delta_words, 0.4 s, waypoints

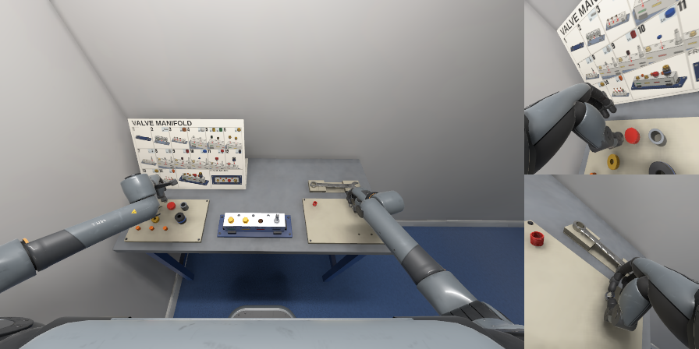R 392 746 421, 0 100 -1, 0 1 100, 3, tips 16 31 108, 25 57 109, 6 44 72, -13 40 63. L -394 651 417, 0 100 1, 50 1 -86, 38, tips 16 -19 123, 26 -74 125, 6 -74 125, -13 -41 66. Base. Head 0 52. Camera 752, 0 78 62, 100 0 0

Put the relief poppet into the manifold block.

R left 9 up 29 near 2 close 3t502510496i499491495m500500495r500500495 L left 1 open 1t500500500i500500500m500500500r500500500 B500500500 E500500
